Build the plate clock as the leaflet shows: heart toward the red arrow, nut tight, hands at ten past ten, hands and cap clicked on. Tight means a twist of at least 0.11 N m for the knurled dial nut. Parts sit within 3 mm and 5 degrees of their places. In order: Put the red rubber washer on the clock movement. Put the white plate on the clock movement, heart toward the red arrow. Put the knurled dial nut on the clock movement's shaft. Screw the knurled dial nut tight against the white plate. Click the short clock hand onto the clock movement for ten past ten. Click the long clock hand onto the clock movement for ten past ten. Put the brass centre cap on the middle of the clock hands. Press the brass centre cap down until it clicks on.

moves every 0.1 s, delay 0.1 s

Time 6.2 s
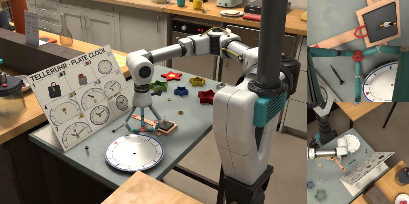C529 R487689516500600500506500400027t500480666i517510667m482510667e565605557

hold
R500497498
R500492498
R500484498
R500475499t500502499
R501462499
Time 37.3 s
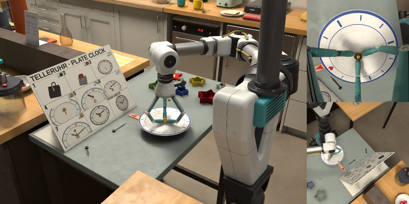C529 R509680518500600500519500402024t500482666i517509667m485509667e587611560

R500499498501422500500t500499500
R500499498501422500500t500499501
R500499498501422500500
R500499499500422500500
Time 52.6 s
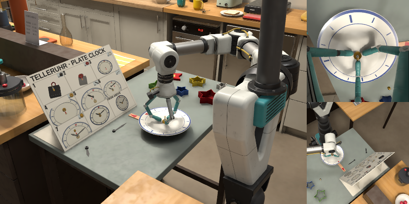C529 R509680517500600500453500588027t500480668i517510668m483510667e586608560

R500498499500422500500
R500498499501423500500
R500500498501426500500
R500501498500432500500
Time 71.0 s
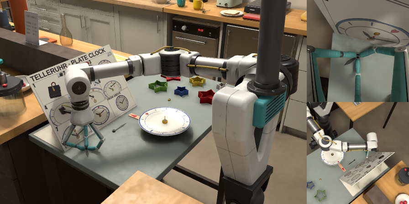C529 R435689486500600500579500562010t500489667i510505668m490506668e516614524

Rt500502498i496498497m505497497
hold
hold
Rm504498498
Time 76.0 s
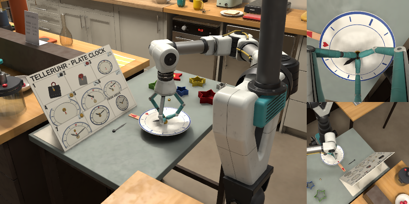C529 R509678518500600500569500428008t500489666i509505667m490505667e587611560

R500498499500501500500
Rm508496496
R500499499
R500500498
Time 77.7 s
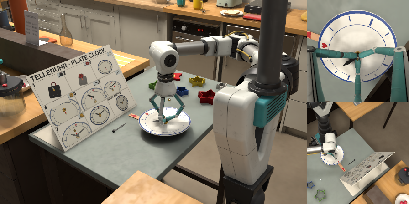C529 R509679518500600500569500427007t500491665i508505666m490505666e587611560

hold
hold
Rt500502499i497499499m504498498
R500501499t500501500i500500501m501500500
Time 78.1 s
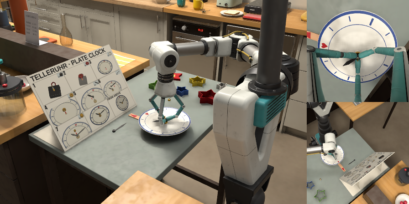C529 R509680518500600500569500427007t500491665i508504665m490505666e587612560

Rt500499500i501500500m499500500
R501499498t500498500i501501500m499500500
R501496498t500497500i501501500m498501500
R501492498t500497500i502501500m498501500
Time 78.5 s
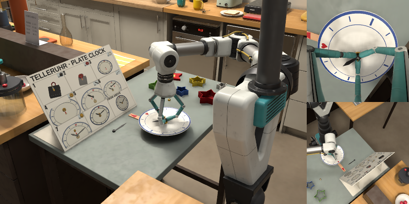C529 R509680518500600500569500427011t500489665i510505665m489506666e587612560

R500489499t500495501i505503501m496503501
R500488499t500496502i505503501m497502501
R500491499t500497502i504502501
Ri502501501
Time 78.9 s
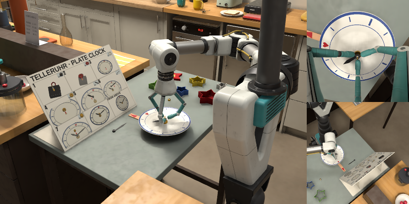C529 R509677518500600500569500427021t500483666i515508666m485509667e587610560

R500497498t500499501
hold
hold
hold
R499490498
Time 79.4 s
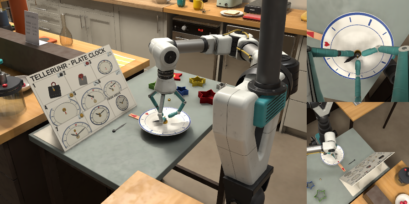C529 R509676518500600500569500427023t500482668i516509667m485509667e586610560

R495481498501501500500
R479476497501504500500
R460478496500508500500
R443485494500511500500
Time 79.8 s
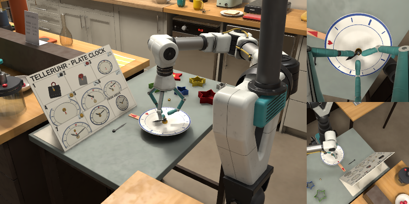C529 R506671517500600500567500426023t500482668i516509667m485509667e580608560

R434492493500513500500
R429496492500513500500
R428498492501514500500
R428499492501514501500
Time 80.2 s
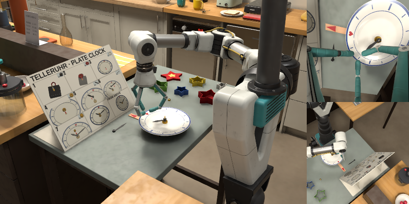C529 R484668516501600499556499417023t500482668i516509667m485509667e559607555

R430502493501514501500
R442515494501512501500
R456529495501509501500
R474536497
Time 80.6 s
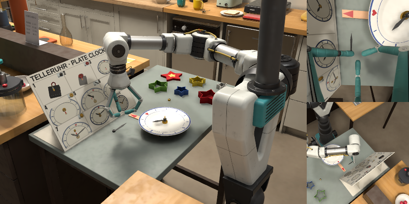C529 R463671514501600500542499409023t500482668i516509667m485509667e542608547

R488533498
R497521499500501502500
hold
hold
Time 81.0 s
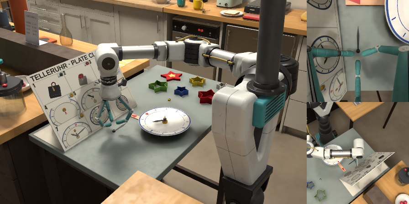C529 R458681513501600500539500408023t500482668i516509667m485509667e541612546

hold
R500499499
hold
R500503499
R500510499
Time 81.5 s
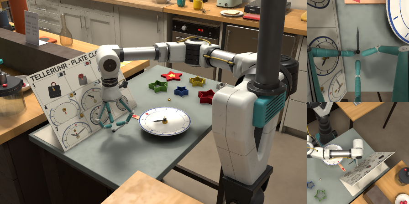C529 R458681513500600500539500408023t500482668i516509667m485509667e541613546

R500516499
R500519499
R500517499
R500514499
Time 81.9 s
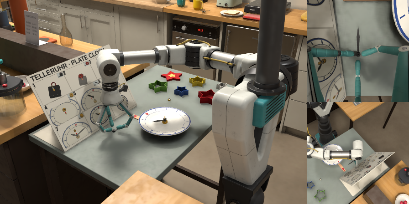C529 R458687513500600500539500408023t500482668i516509667m485509667e541616545

R500509499
hold
hold
R500502498t500499501
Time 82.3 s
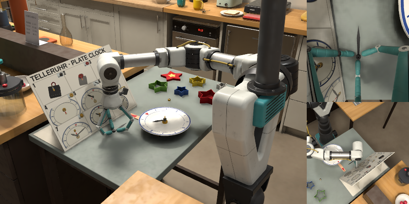C529 R458689514500600500539500408022t500483667i516509667m485509667e541616545

hold
Rt500498501
Rt500501501i498499500m502499500
Rt500504501i496498500m504498500
hold
Rt500504501i496498500m504498500
Rt500504501i496498500m504498500
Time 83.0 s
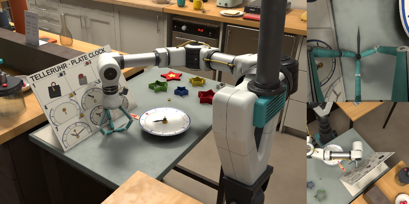C529 R458689514500600500539500408014t500487666i512507667m488507667e541617545

Ri496498500
Rt500504501i501500500m499500500
Rt500501500i498499499m502499499
Rt500502498i495497497m505497497
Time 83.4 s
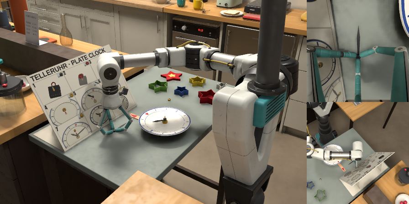C529 R458689514500600500539500408010t500491667i511506667m489506667e541617545

Rt500501499
Rt500502499m505497498
hold
Ri495498498m505498498
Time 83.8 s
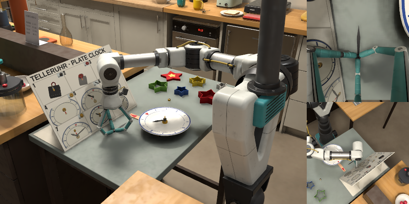C529 R458690513500600500539500408008t500490666i510505667m491505667e541617545

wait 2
R501496499
R501491499
R500483499
R500474498
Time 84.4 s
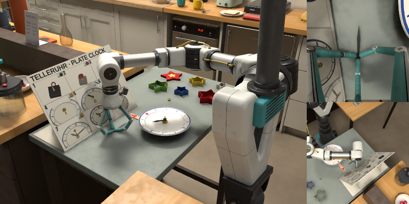C529 R458688514500600500539500408008t500490666i510505667m491505667e541616545

R501460498e498478502
R504450498500498500500
R520453500500494500500
R539464502500488499500
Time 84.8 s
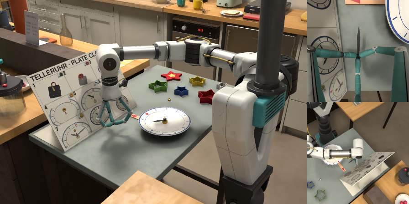C529 R458678513500600500540500408008t500490666i510505667m491505667e541610546

R556479504500483499500
R565489504500481499500
R569496504500480499500
R569498503500479499500
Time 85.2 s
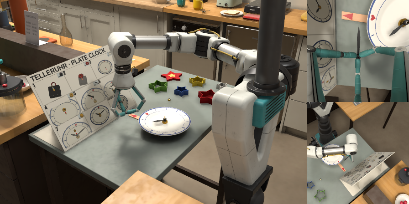C529 R476669515499600500556501417008t500490666i510505667m491505667e558606555

R569499504500479499500
R567500503500479499500
R559504503500482499500
R547508501500485499500
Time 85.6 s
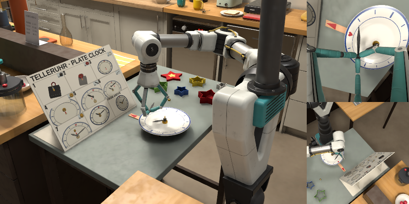C529 R499669517499600501574501433008t500490666i510505667m491505667e578607560

R530510500
R516511499500495499500
R506508499
hold
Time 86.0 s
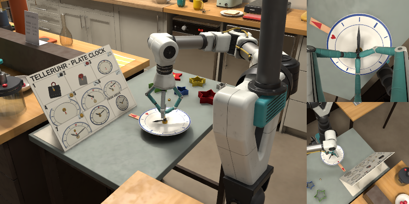C529 R509672517500600500581501441008t500490666i510505667m491505667e585609560

hold
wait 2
R500500499
R500501499
R500502498
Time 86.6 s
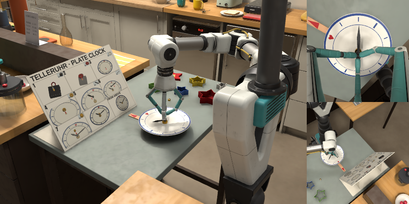C529 R509673517500600500581500442008t500490666i510505667m491505667e586609560

R500503498
R500503498
R500503499i494498498m506499498
hold
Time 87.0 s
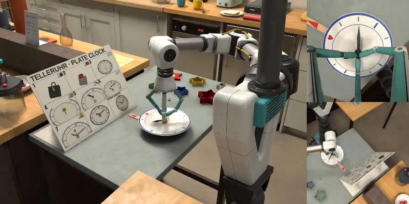C529 R509675517500600500581500442008t500490666i510505667m491505667e586610560

hold
hold
R500500498500503500500t500503499i493498497m507497497
R500500498500505500500t500505498i491497495m509496495
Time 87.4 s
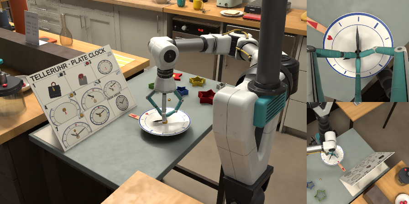C529 R509675518500600500581500442008t500490666i510505667m491506667e586610560

R500501498
R500502499
R500502499
R500502499i490496495
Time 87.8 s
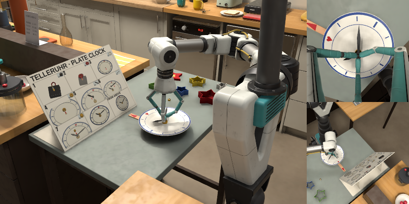C529 R509676517500600500579500438008t500491666i510506667m491506667e586610560

hold
hold
R500500498
hold
hold
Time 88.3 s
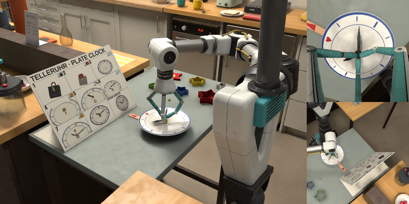C529 R509676517500600500579500438008t500491666i510506667m491506667e586611560

hold
R500498499500498500500
R500497499500496500500
R500497499500496500500
hold
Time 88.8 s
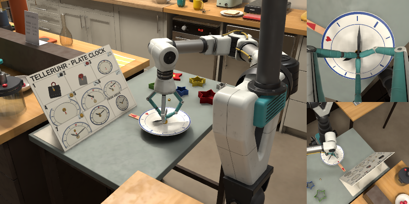C529 R509676517500600500580500440008t500491666i510506667m491506667e586611560

hold
R500500498
hold
R500501498
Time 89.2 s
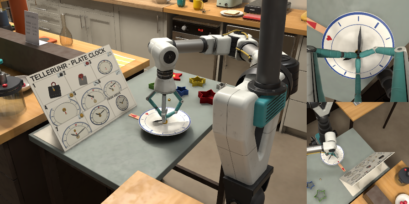C529 R509676517500600500581500441008t500491666i509506667m491506667e586611560

hold
hold
R500499499
hold
hold
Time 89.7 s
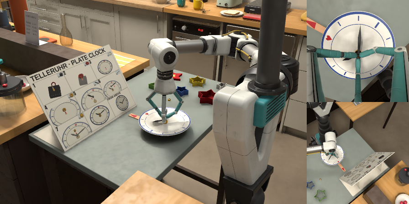C529 R509676517500600500581500441008t500491666i509506667m491506667e586611560

R500498499500498500500
R500497499500496500500
R500497499500496500500
hold
R500499498
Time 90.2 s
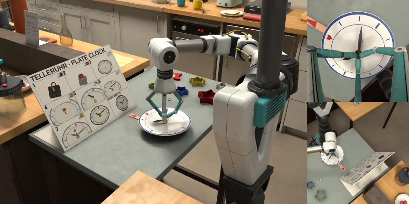C529 R509676517500600500583500444008t500491666i509506667m491505667e586611560

R500500498
hold
R500501499
hold
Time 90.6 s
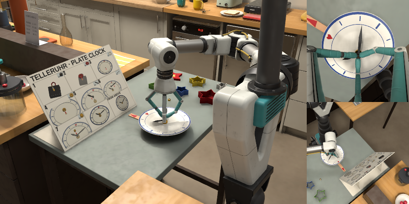C529 R509676517500600500583500444008t500491666i509506667m491505667e586611560

R500500499
Ri491495494m510497494
hold
hold
R500498498501497500500
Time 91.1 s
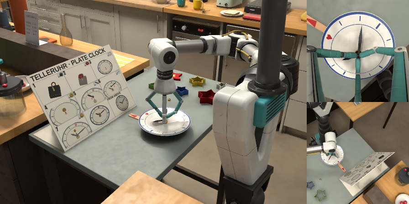C529 R509677517500600500583500444008t500491666i510506667m491505667e586611560

R500497499500495500500
R500497499500495500500
hold
R500499499
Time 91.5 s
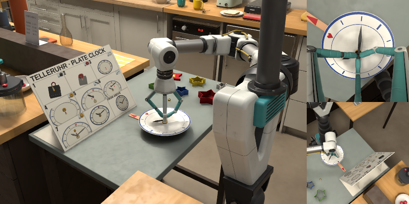C529 R509676517500600500586500449008t500491666i510506667m491506667e586611560

hold
R500500499
hold
hold
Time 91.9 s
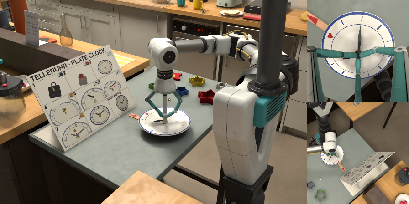C529 R509676517500600500586500449008t500491666i510506667m491506667e586611560

R500500498
hold
R500499498500503500500
R500497499500505500500
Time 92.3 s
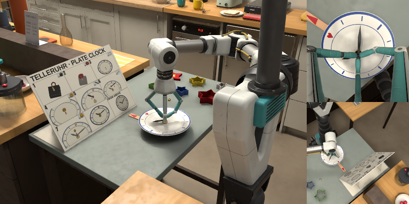C529 R509676517500600500585500448008t500491666i510506667m491506667e586611560

hold
R500498499
hold
R500500498
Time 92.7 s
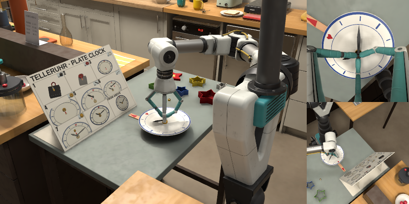C529 R509676517500600500584500445008t500491666i510506667m491506667e586611560

hold
R500501499
R500500499e503497500
hold
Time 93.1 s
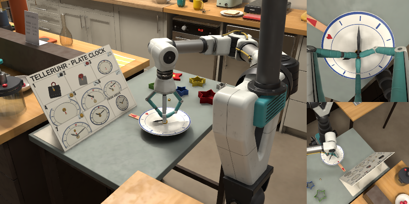C529 R509677517500600500584499445008t500491666i510506667m491506667e586611560

hold
hold
hold
R500498498501503500500
R500497498501506500500
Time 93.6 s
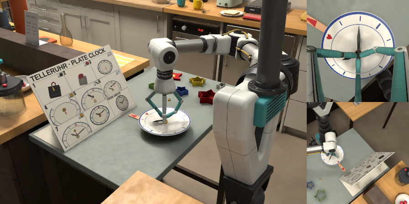C529 R509676517500600500583500445008t500491666i510506667m491506667e586610560

hold
R500498499
R500499499
R500500499
